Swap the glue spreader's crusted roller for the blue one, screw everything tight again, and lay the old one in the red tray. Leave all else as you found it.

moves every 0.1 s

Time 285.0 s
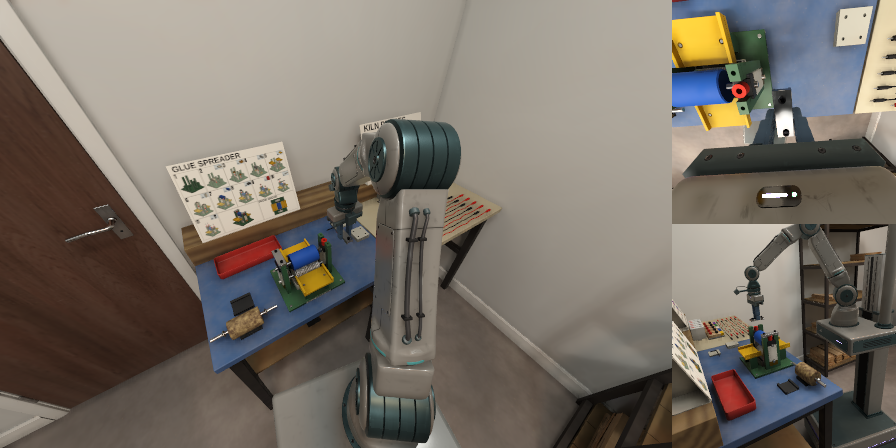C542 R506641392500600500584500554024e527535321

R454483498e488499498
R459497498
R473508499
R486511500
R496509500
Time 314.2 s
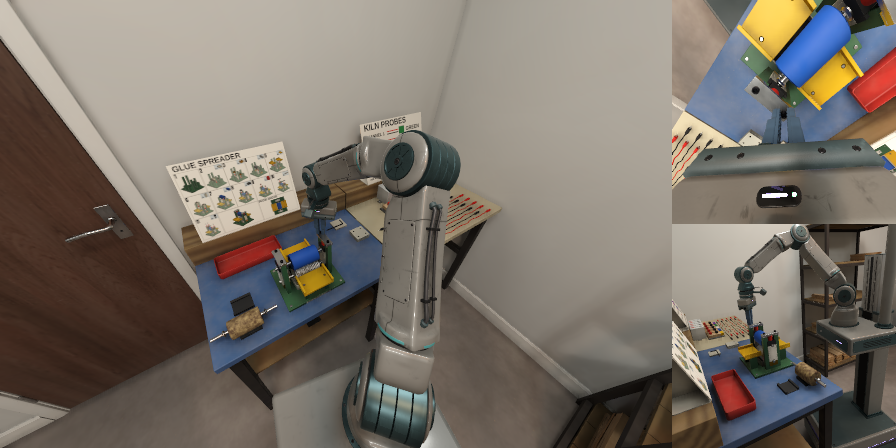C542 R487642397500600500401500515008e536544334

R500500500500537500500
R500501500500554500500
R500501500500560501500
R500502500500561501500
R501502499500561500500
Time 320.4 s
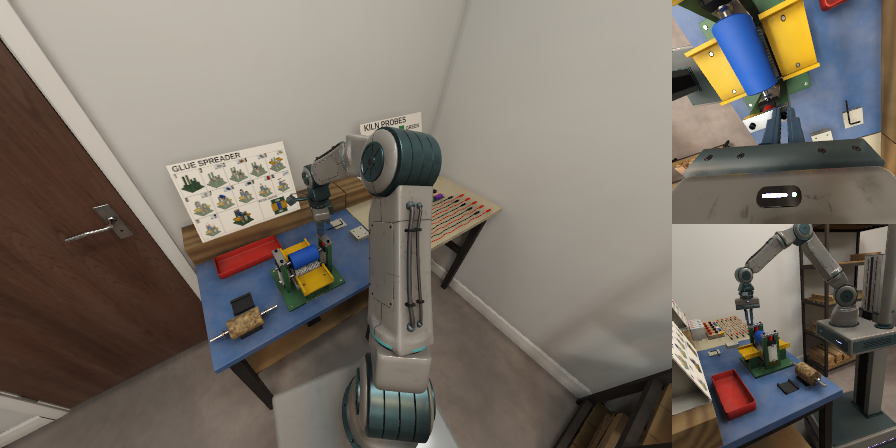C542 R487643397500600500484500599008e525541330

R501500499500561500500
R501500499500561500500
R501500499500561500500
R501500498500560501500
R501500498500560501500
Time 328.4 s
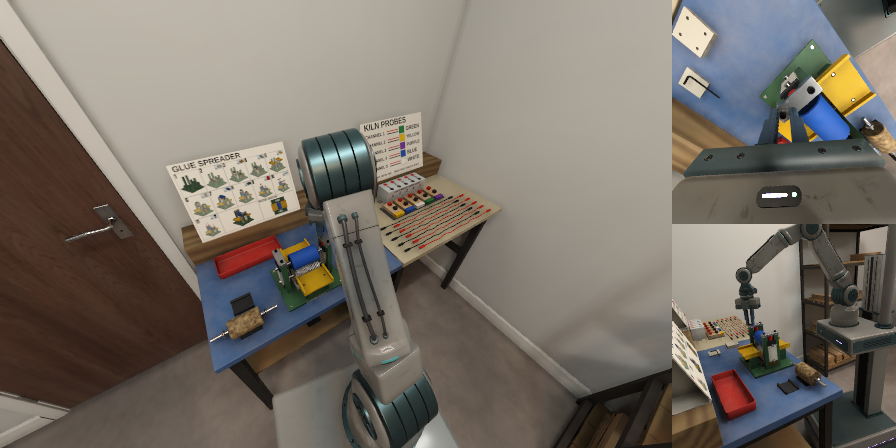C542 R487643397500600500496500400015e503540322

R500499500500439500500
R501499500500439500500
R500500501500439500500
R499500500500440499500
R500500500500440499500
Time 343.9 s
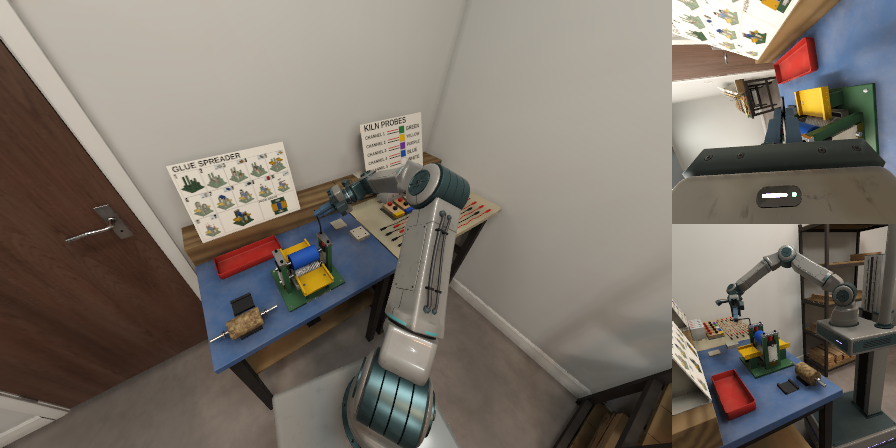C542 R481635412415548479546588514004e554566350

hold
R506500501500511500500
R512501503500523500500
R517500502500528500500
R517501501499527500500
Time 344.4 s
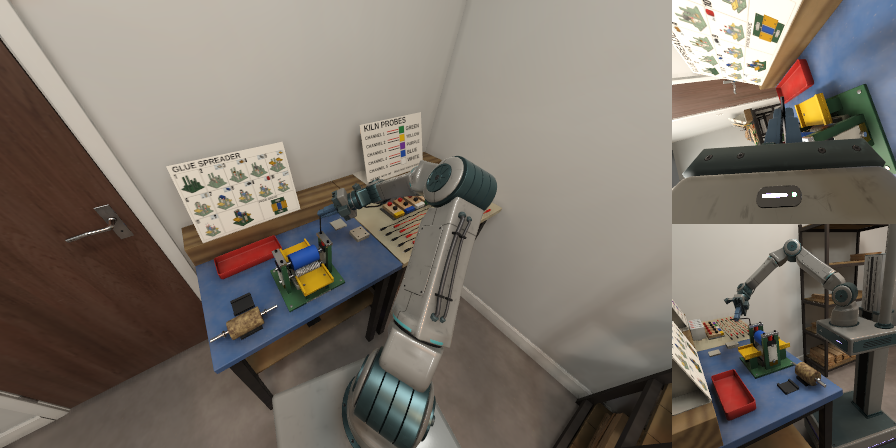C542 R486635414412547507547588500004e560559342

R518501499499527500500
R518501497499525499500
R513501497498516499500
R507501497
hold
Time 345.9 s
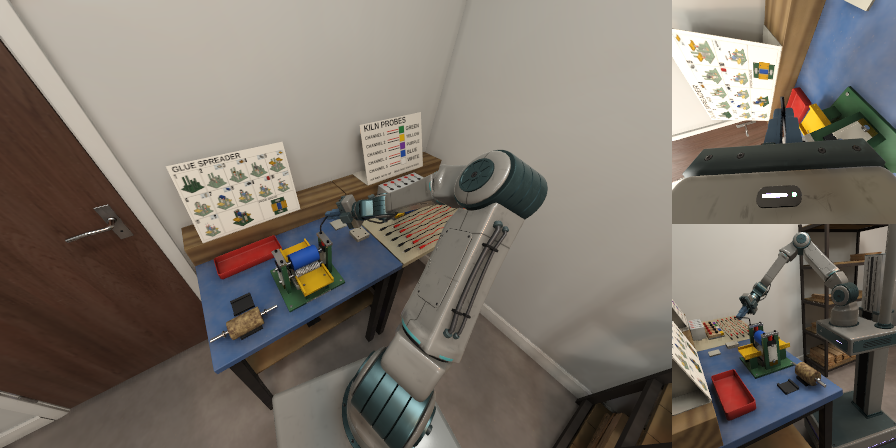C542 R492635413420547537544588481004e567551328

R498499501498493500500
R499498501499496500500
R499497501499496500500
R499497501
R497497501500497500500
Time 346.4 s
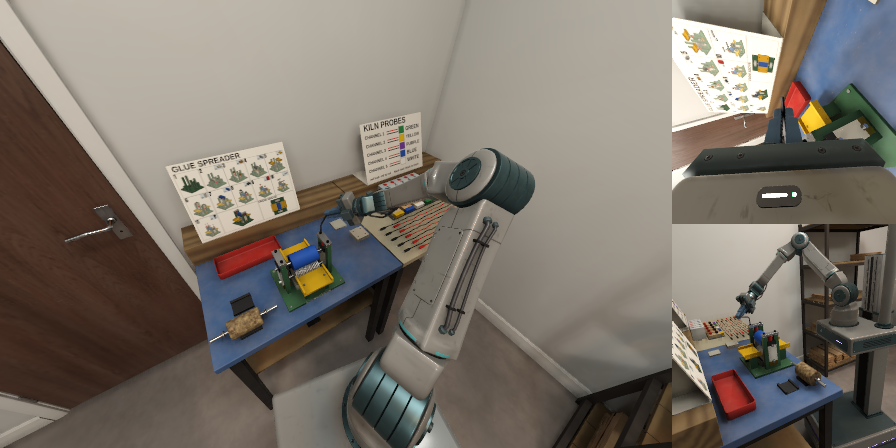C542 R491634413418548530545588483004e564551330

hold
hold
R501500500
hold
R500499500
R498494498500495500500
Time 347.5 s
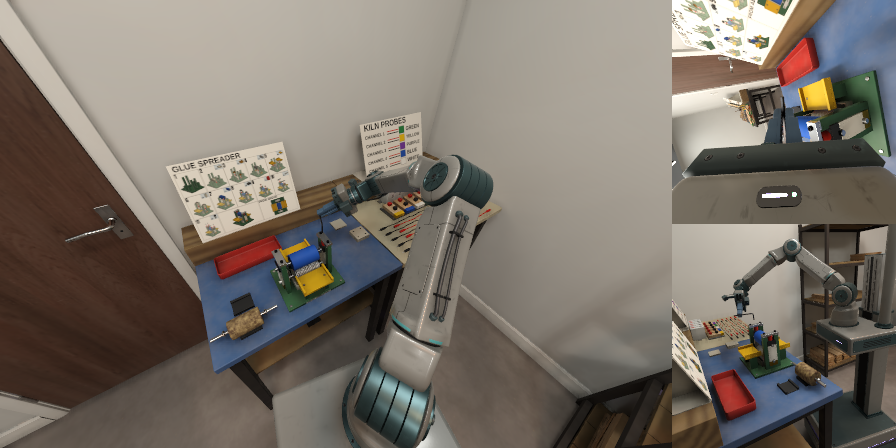C542 R484630407415548480546588513004e558559342

R485500483500454499500
R486500485500454500500
R488500486500455500500
R490500488500459500500
R492503491500470500500
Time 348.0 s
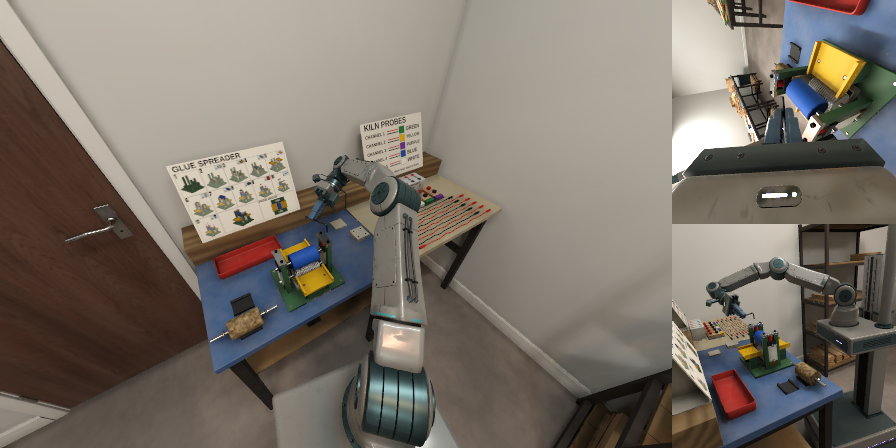C542 R479630400454549426524587542004e537581361

R495506494500482501500
R499505497500492501500
hold
hold
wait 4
R500500499
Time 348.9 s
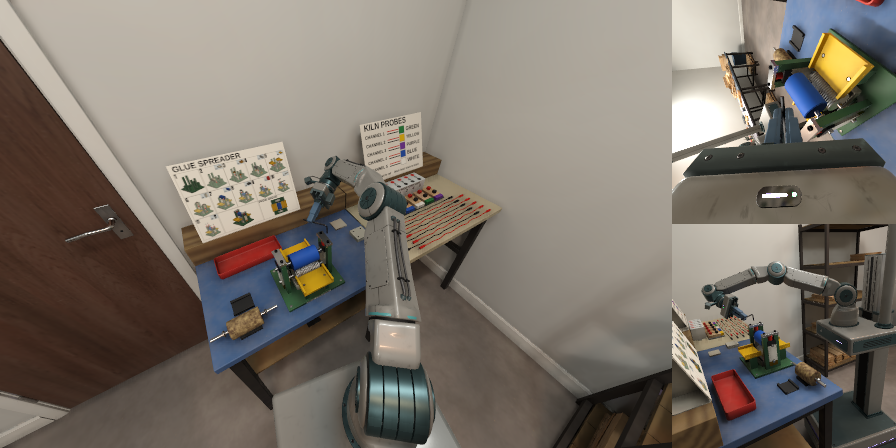C542 R478632399462548421519588545004e531586364

R500500496
R501501495
R501501494
R501501494
R501501494
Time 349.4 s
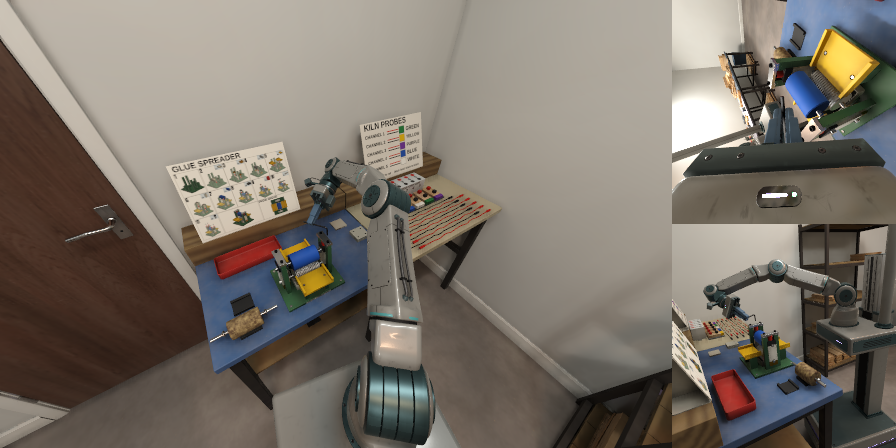C542 R478632396462548421519588545004e533583363

R502501494500499501500
R501501495
R501501495
R501501494
R501502494
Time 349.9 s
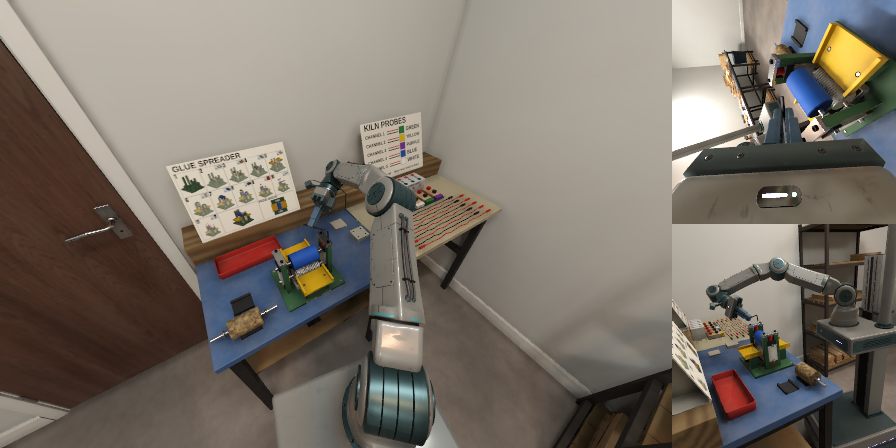C542 R479633393462548421517588545004e535581362

R500502495
R499503496
R499502497
R500501498
R500501499
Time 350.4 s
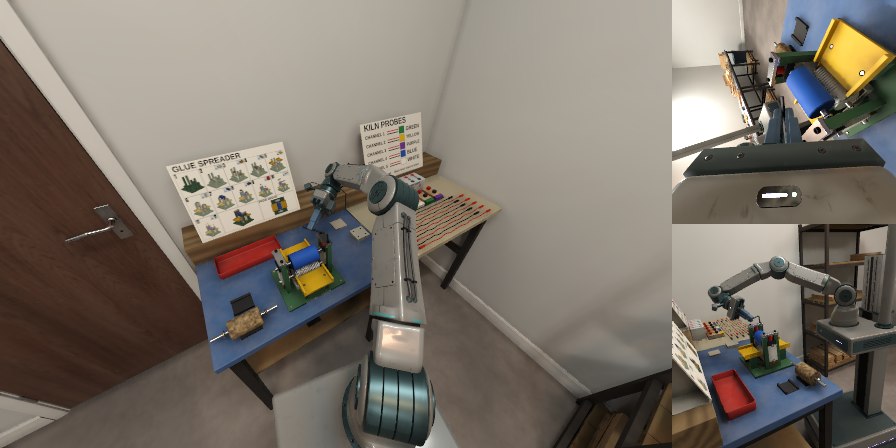C542 R479634392462548421517588545004e536580361

R500501499
R499501499
R499501499
R499502499
R499502499
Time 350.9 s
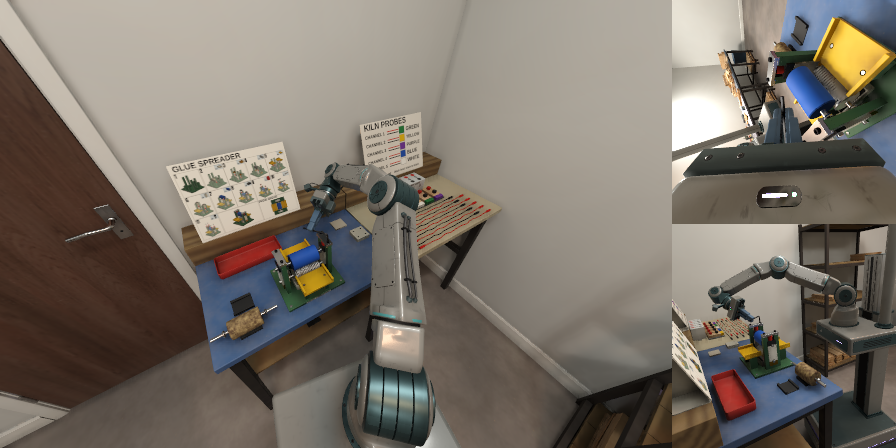C542 R479634391462548421518588545004e536579361

R500500500
hold
hold
hold
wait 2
R503500506501511501500
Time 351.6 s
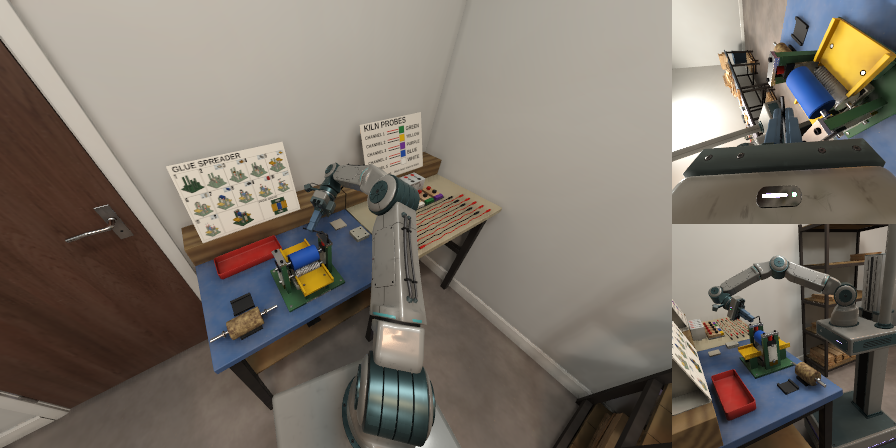C542 R479634391462548421518588545004e536579361

R505501512501522501500
R508501513500527501500
R509501513500527500500
R510501511500526500500
R512501510501526500500
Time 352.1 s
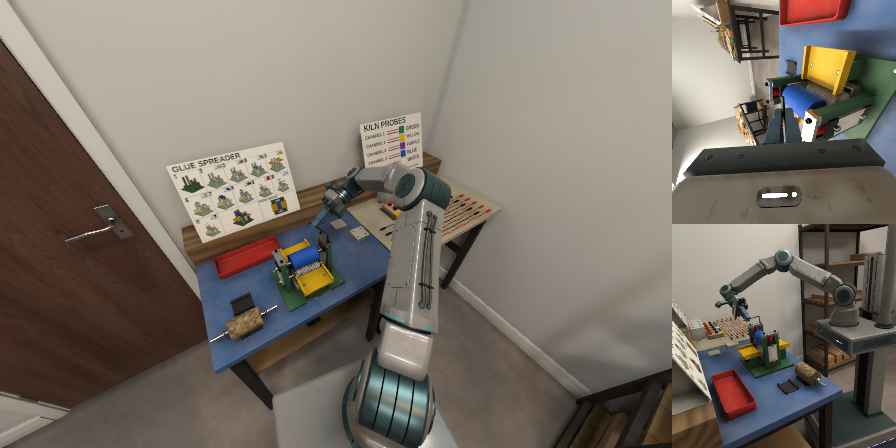C542 R482634397431547446535588532004e550570354

R513501509500526500500
R513500507500524500500
R508500504500515500500
hold
hold
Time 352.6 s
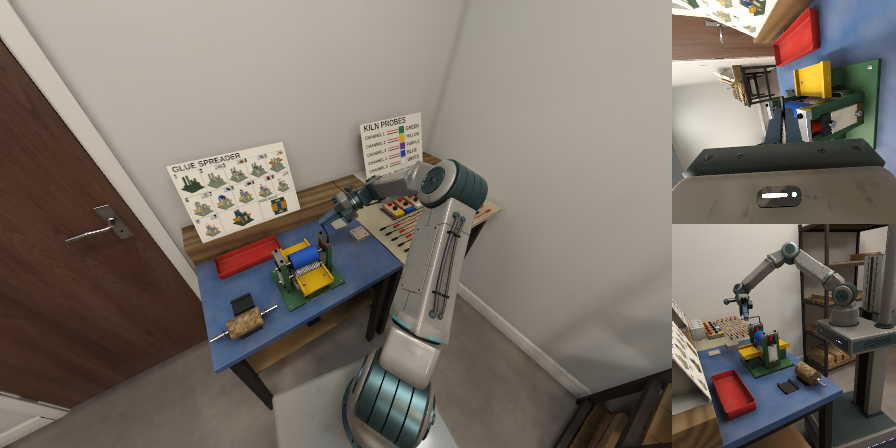C542 R487635401416547472543588519004e559562345

R506500502500509499500
R511500503500519500500
R513499503500523500500
R514499502499522500500
R514499501499522500500
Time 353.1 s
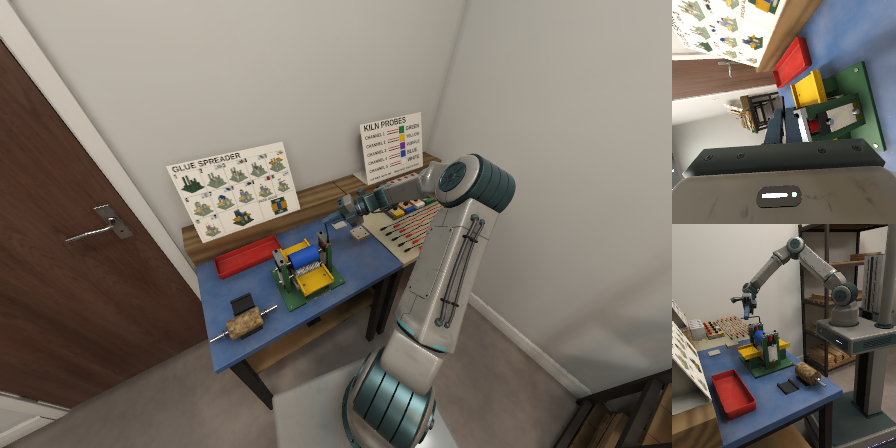C542 R491635402412547498547588506004e564555335

R514499500499520499500
R510500499499512499500
R506500499
R503500499498501500500
R503500499
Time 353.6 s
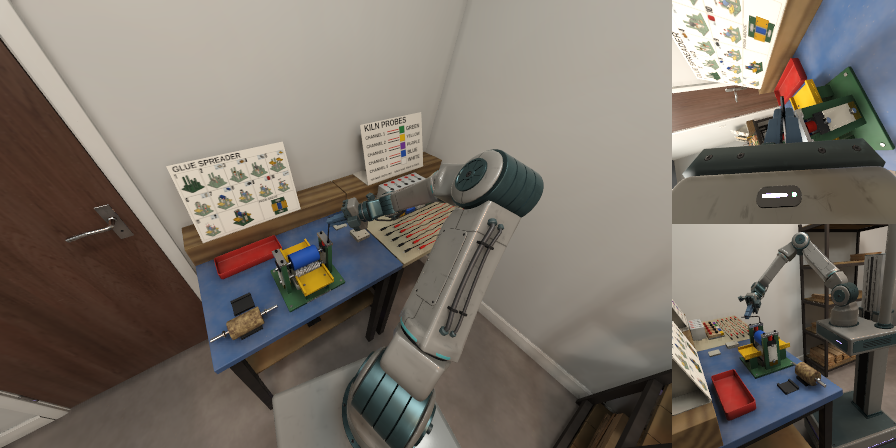C542 R494635403413547515547588497004e566551329

hold
R503500499499501500500
R506500499499506500500
R510500499499513500500
R512500498499516500500
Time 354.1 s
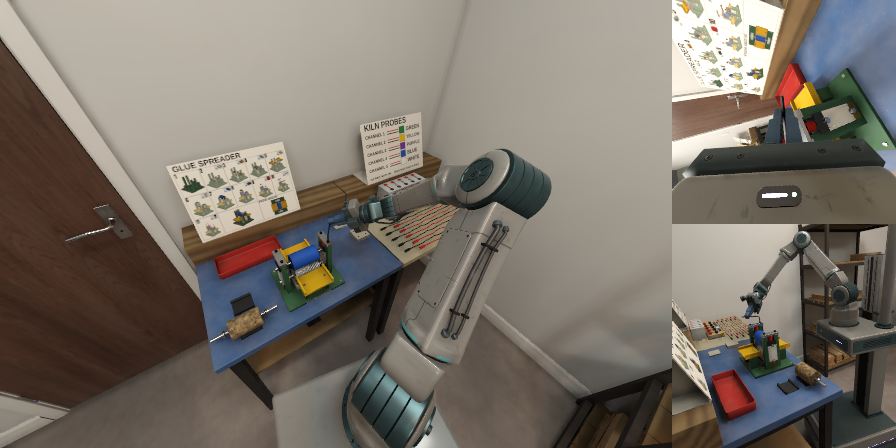C542 R495635403415546524546588492004e567549326

R512500498498515500500
R509501498498509500500
hold
R501500500498496499500
R498500500498491499500
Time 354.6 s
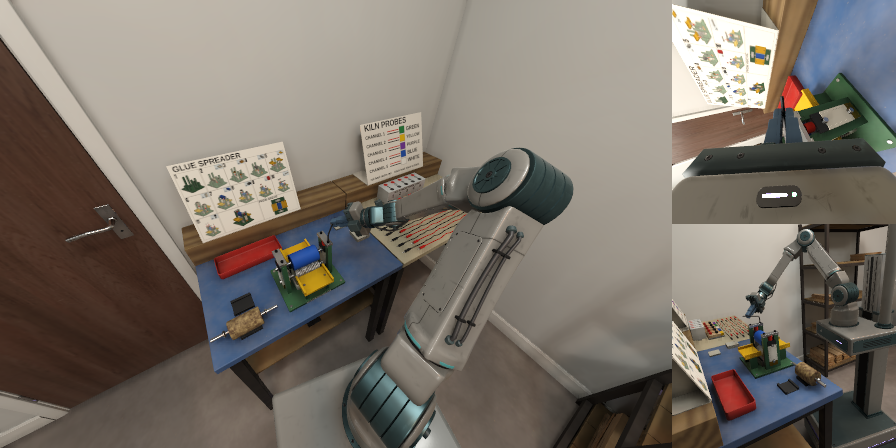C542 R498635403418547533545588486004e568547323

R497499501498491500500
R498499501498493501500
R498497501499495501500
R498497500499496500500
R498497500499497500500
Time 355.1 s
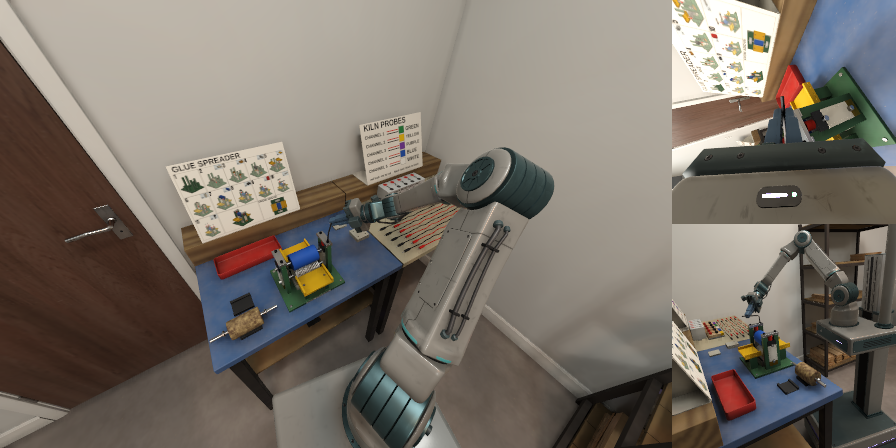C542 R496634403415547522546588490004e566549326

R498497500500498500500
hold
R500499500
hold
hold
R492494496500494500500
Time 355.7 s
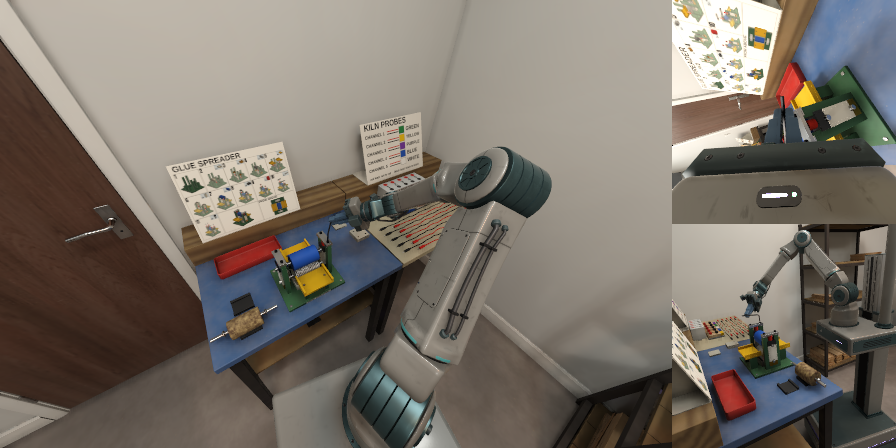C542 R496633403414547519546588491004e566548326

R481489491500486500500
R462491483500474500500
R447497475501462500500
R440500471501456499500
R440500470501455499500
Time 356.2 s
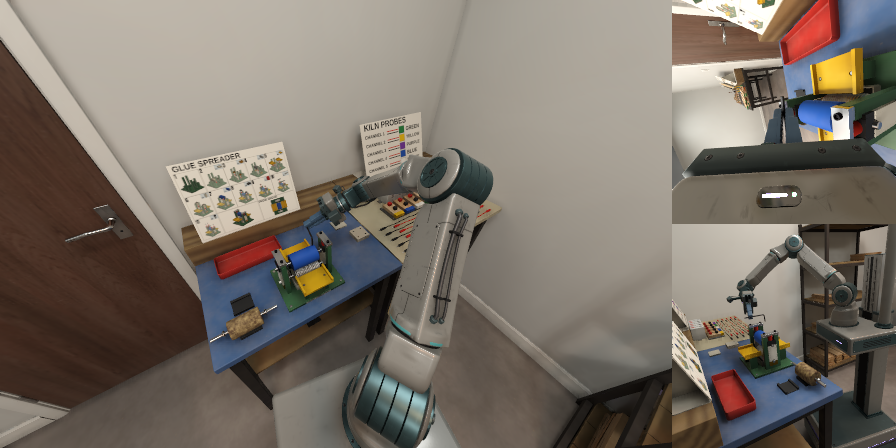C542 R472630390419548468544588520004e555554339

R442500470501455500500
R444500471500455500500
R446500473500456500500
R450500476500459500500
R463503482500469500500
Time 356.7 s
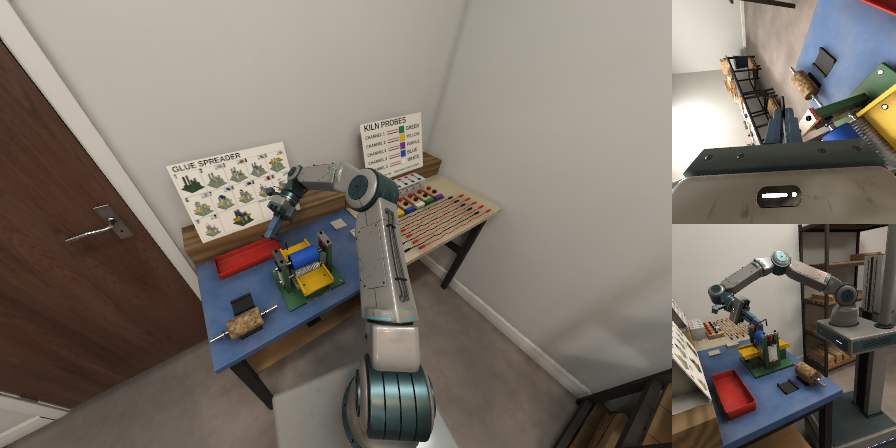C542 R444630376466548419515587546004e523574359

R477506489500481501500
R491504495500492501500
hold
hold
R500500500500500500500
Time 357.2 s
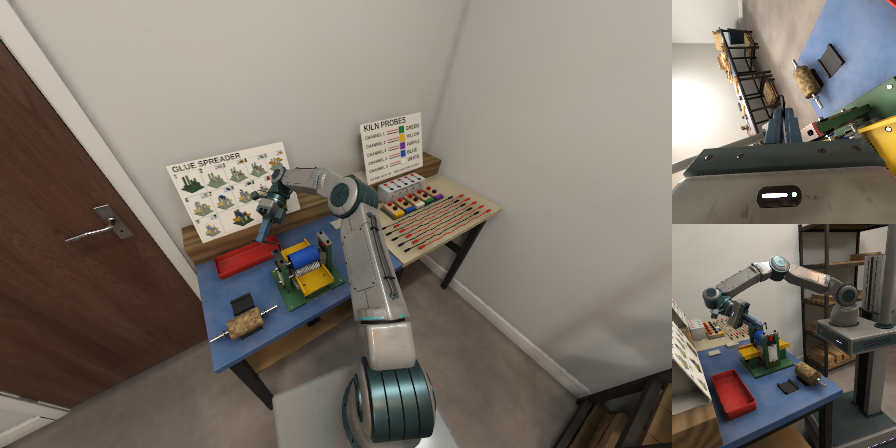C542 R440632374475548416510588547004e512580361

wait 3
R501500499
hold
hold
R500500499
hold
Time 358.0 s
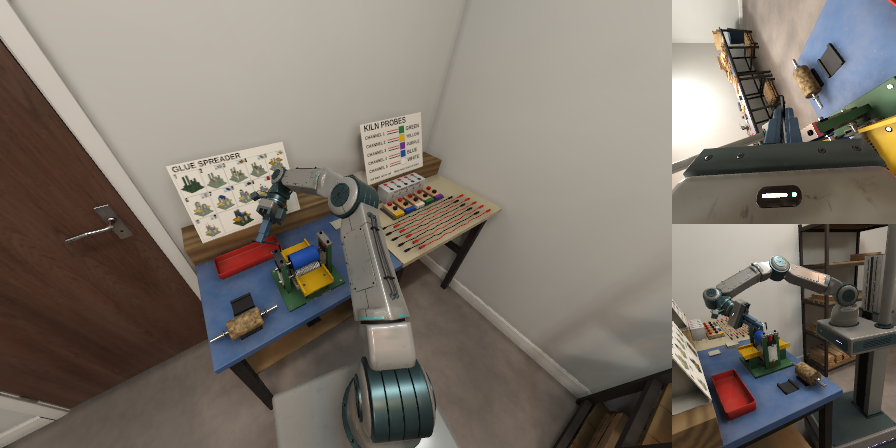C542 R440632374475548416510588547004e513580361

hold
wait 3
R501500499
R502501497
R502501496
R502501495500500501500
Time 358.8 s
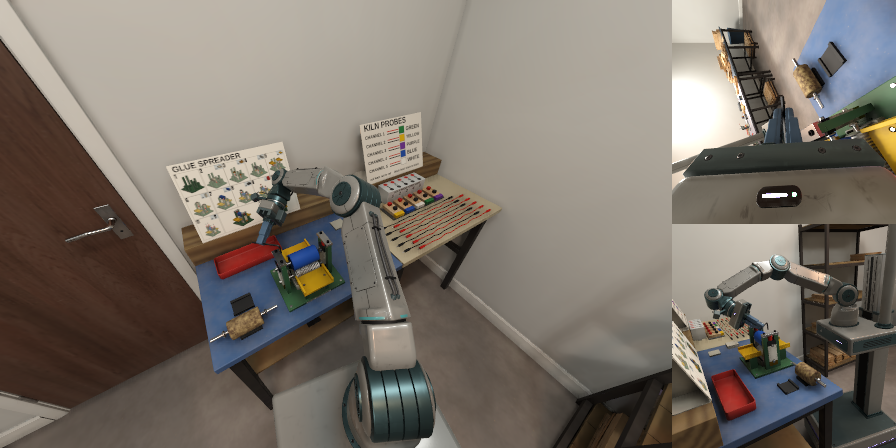C542 R441632372475548416509588547004e513579360

R502501495
R503501495
R503502495501500501500
R503502495
R503501495
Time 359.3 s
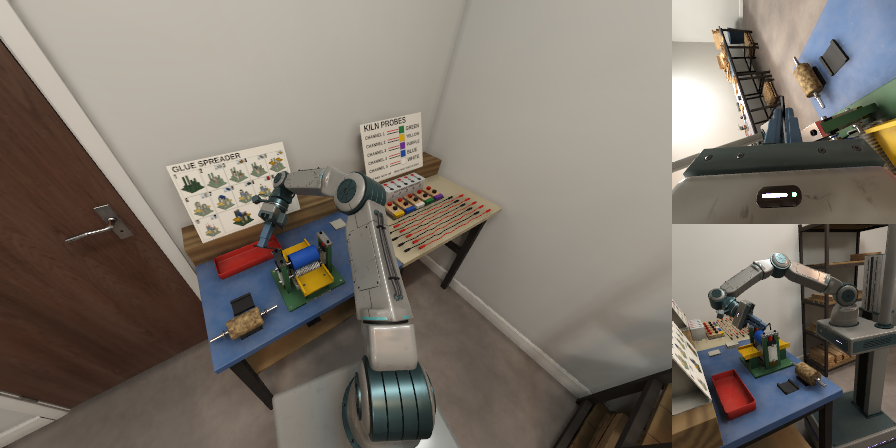C542 R442633370474548416508587548004e516577360

R502502495
R502502495
R502502495500499501500
R501502495
R500503496
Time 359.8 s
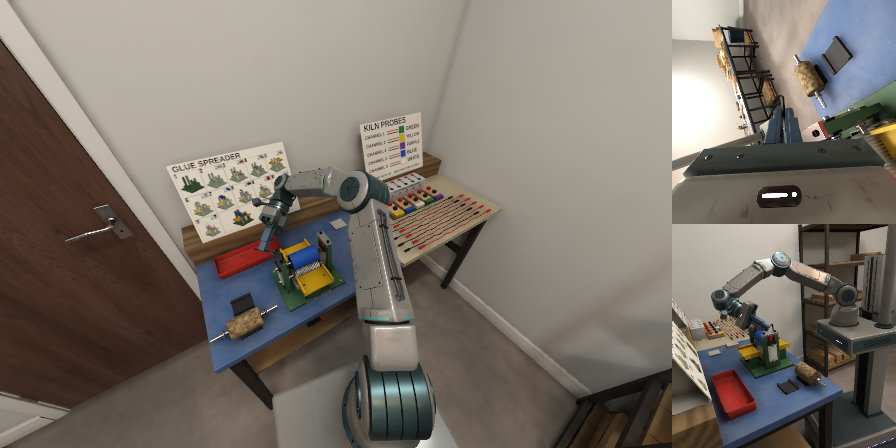C542 R443635367474548416507587548004e518575359

R499503497
hold
R500501498
R500501498
R500500500
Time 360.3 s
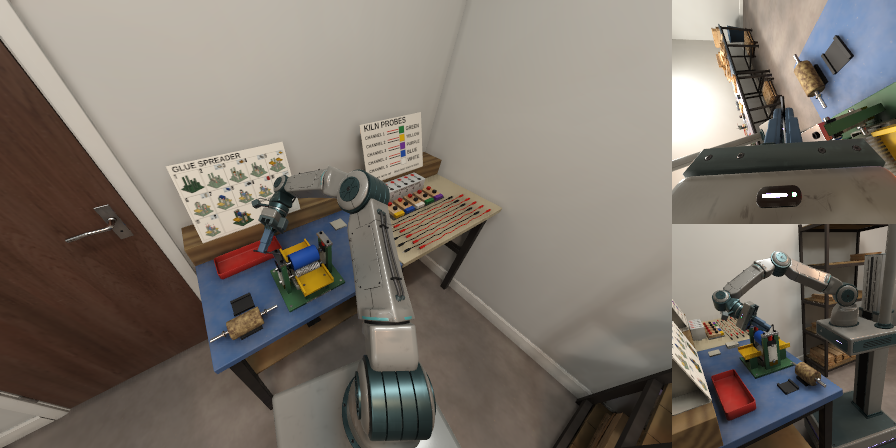C542 R443635367475548416507587548004e518575359

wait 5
R500499500
R499498500
R499499500
R499500500
R499501500
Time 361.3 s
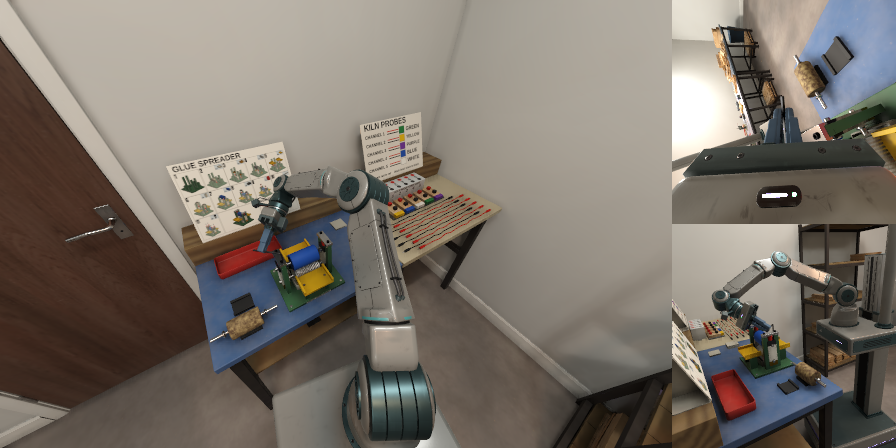C542 R443635367474548416507587548004e517575359

R499502500
hold
hold
hold
R502501506500511500500
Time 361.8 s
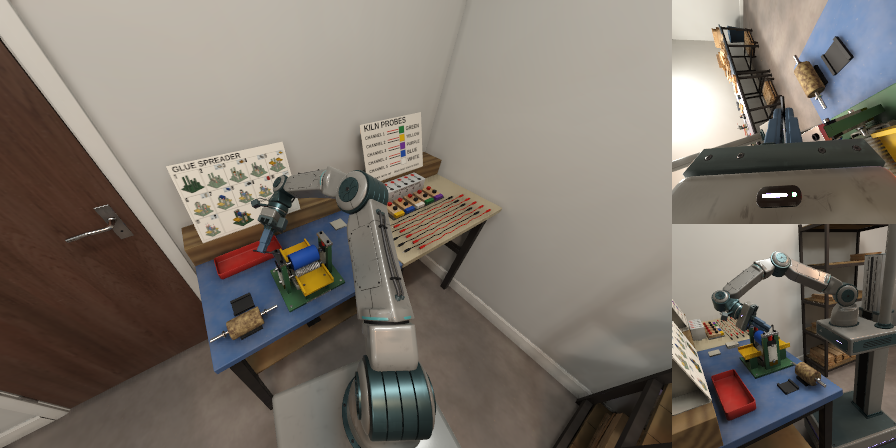C542 R442635367474548416508587548004e517575359

R504501512500522500500
R508501514500527501500
R508501514501527501500
R508501513501527500500
R510501513501527500500
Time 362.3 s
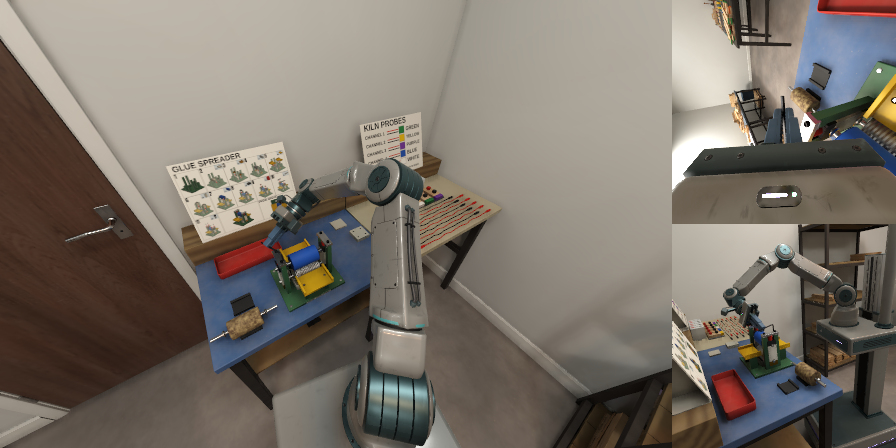C542 R446635374438548438529588538004e533566354

R511501511501527500500
R511501510501525501500
R508501506501516500500
hold
hold
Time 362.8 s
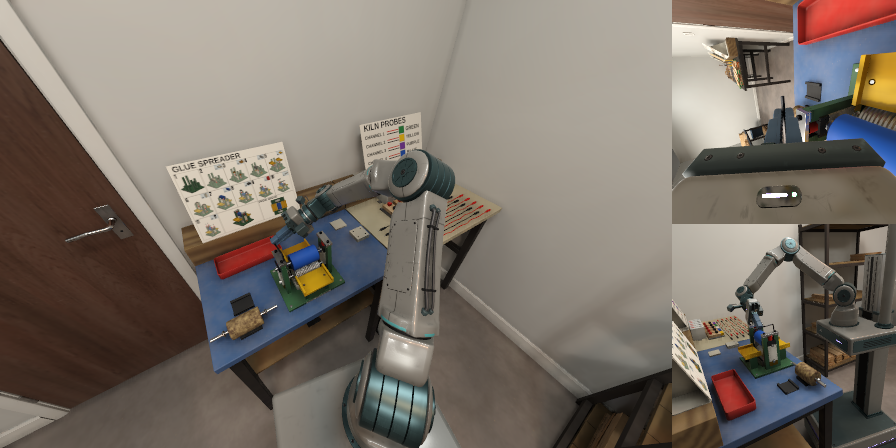C542 R449636377423548459540587528004e543558346

hold
R505500503501511501500
R510500506501523501500
R515500505501528501500
R515500504501527500500
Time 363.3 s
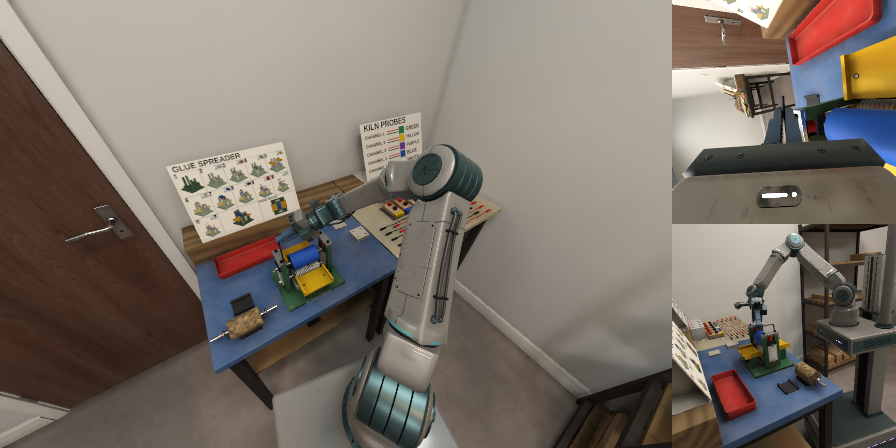C542 R454635379413547485545588515004e550553340

R515500504500527500500
R515500502500526500500
R510501500500516500500
R504501499
hold
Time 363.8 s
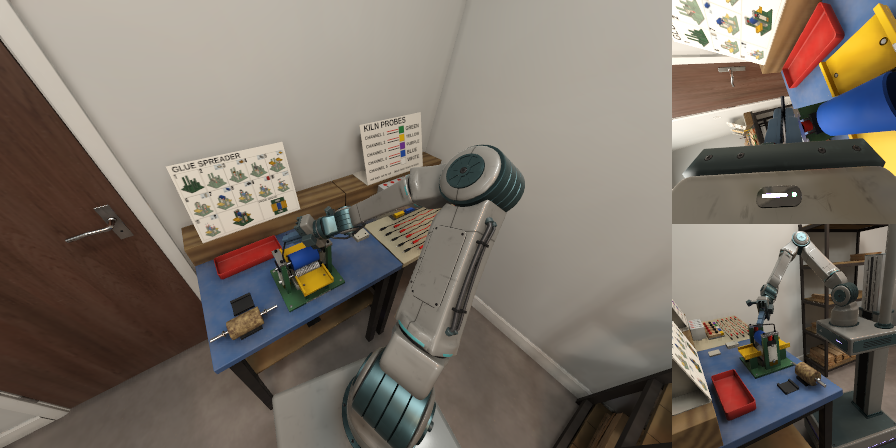C542 R459636380413548510548588501004e561550331

hold
R499500500
R499499501500499500500
R498499501499497500500
R497498500499496500500
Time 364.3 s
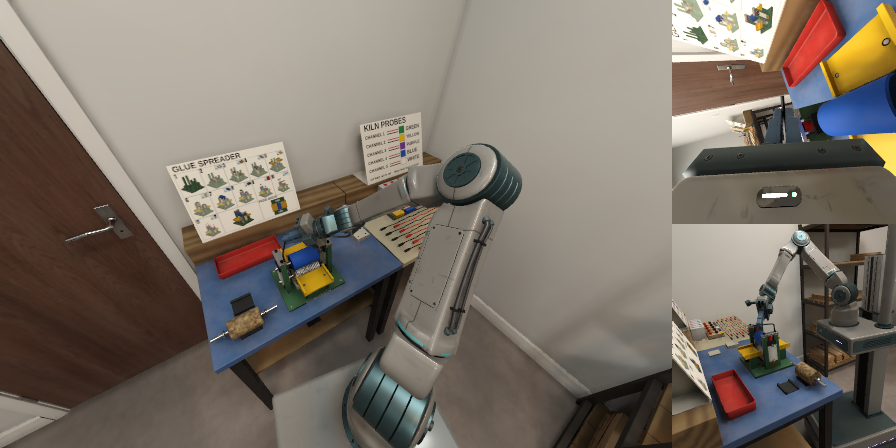C542 R458635380413548508548588501004e560549331

R497498500499496500500
R498498500499496500500
R498498500499496500500
R499497501
hold
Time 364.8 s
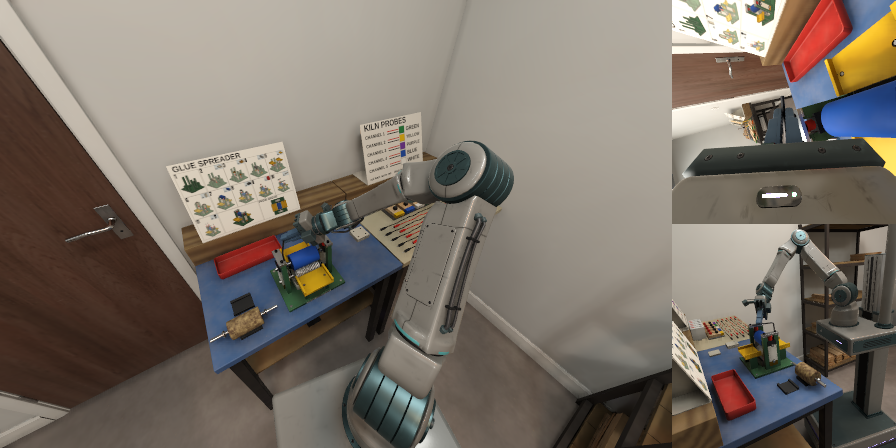C542 R457634380412548502548588503004e557548332

R500499499
hold
hold
R495494500500492500500
R490488500500482500500
R481490499501467500500
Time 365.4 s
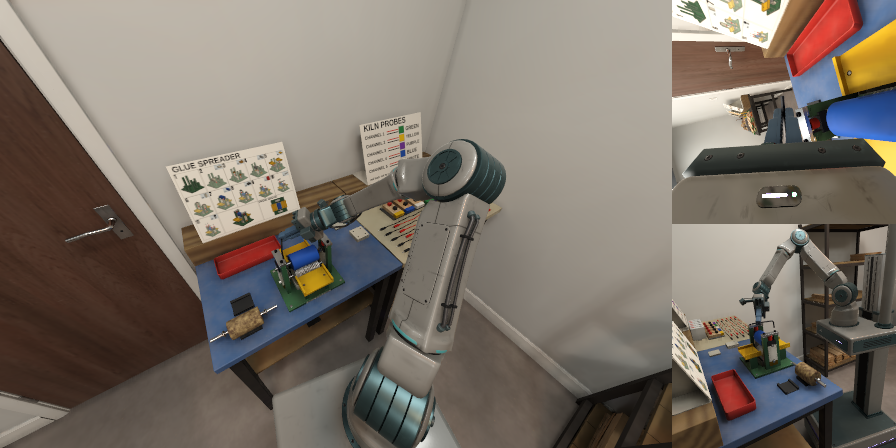C542 R455631380413548492547588509004e553548334

R477497497501455501500
R477502499501449500500
R480503499501450500500
R485504499500462500500
R490507499500476500500
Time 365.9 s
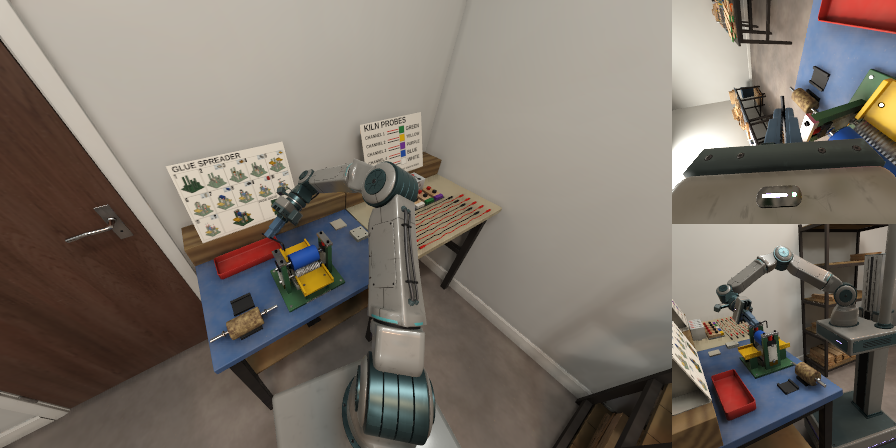C542 R445631379446548431524588542004e530570357

R496505499500489500500
hold
hold
R500500500500500501500
hold
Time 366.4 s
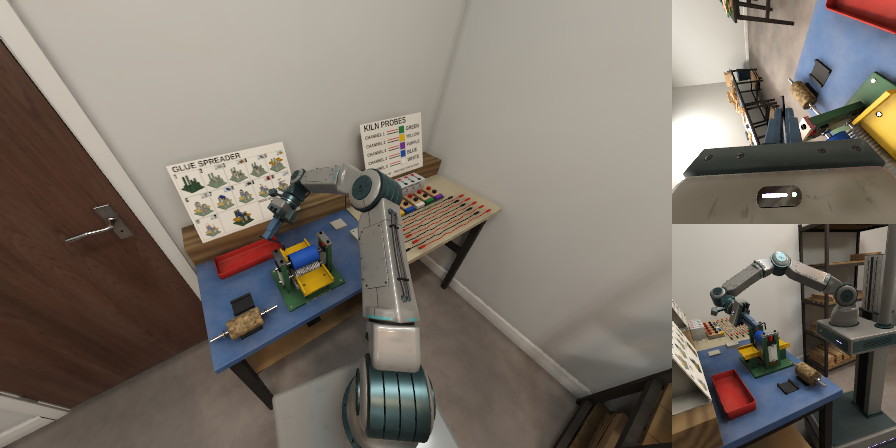C542 R444633379453548426520588544004e525575359

hold
hold
R500499500
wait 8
R498498496
R496497492
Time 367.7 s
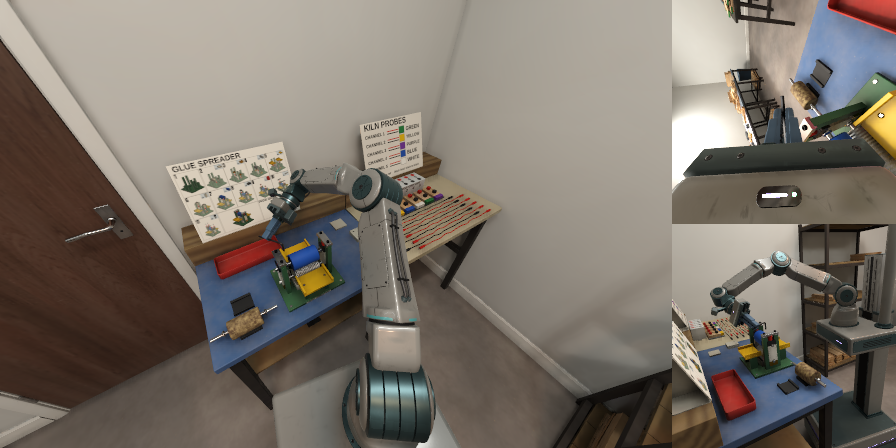C542 R443632378453547426519588544004e525574359

R497497493
hold
hold
R500500500500499500500
hold
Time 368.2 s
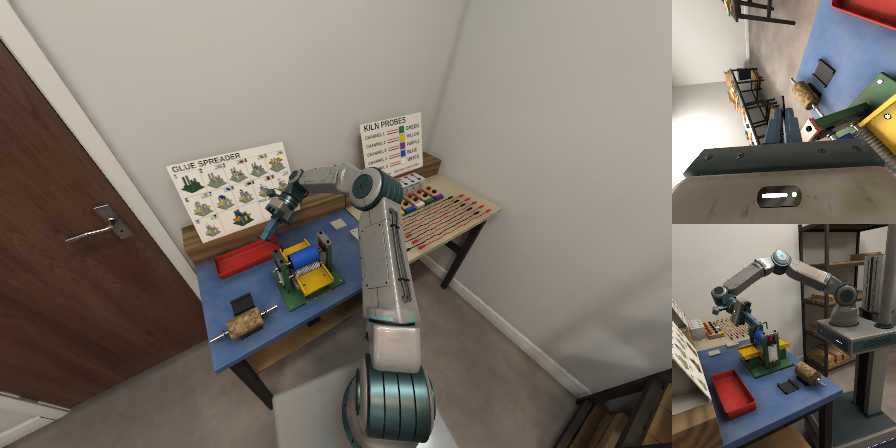C542 R443632377453547425519588544004e525573358

hold
hold
R501500498
R501500496
R501500495
R500500494
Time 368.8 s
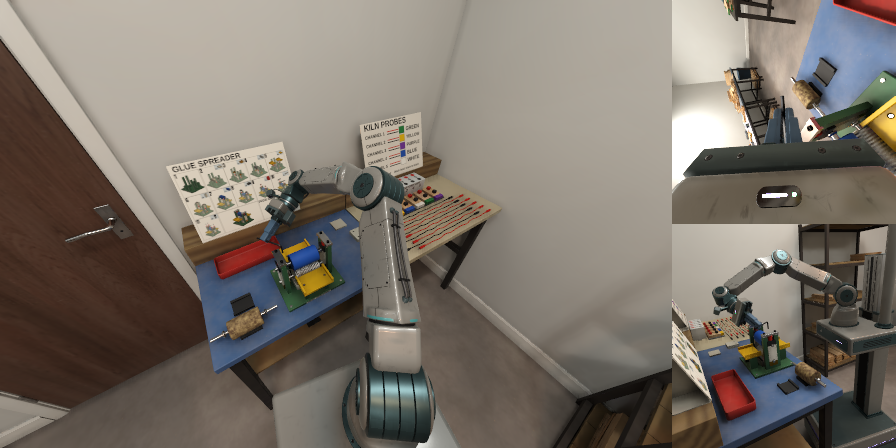C542 R443632376453548425519588544004e525572358

R500500494
R501500494501500501500
R501500494
R501500494
R500501495
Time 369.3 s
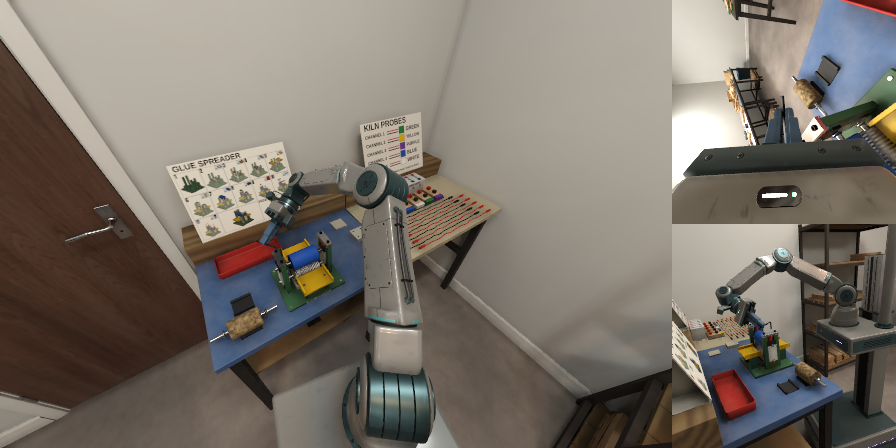C542 R443632372453548426518588545004e527570357

R500501495
R501501494500500501500
R500501494
R500501495
R499502496
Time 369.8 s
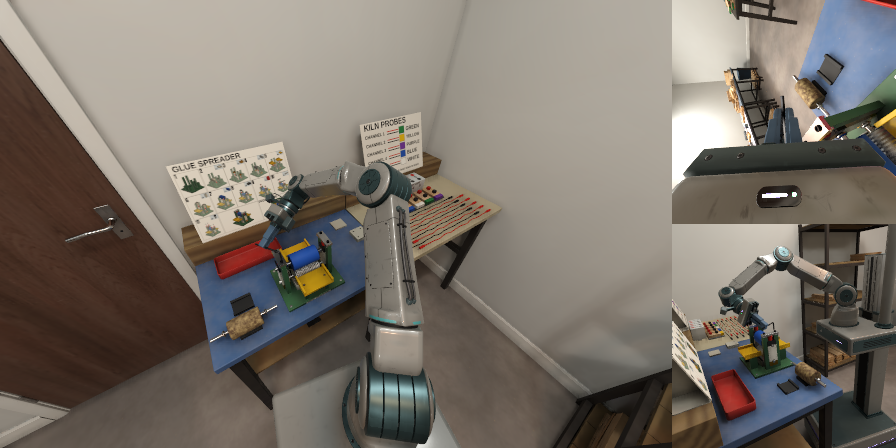C542 R443633369452547426517588545004e528569356

R499502497
R499502498
hold
R500501499
R500501498
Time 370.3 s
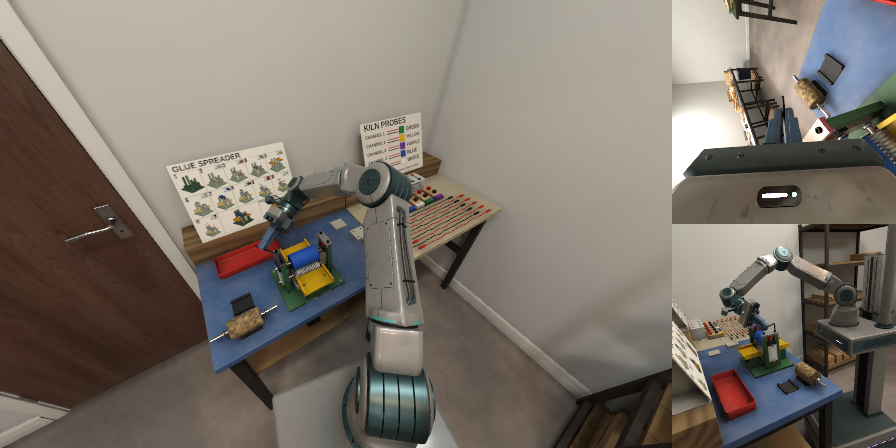C542 R443634368452547426518588545004e528569356

hold
R500500501
hold
hold
hold
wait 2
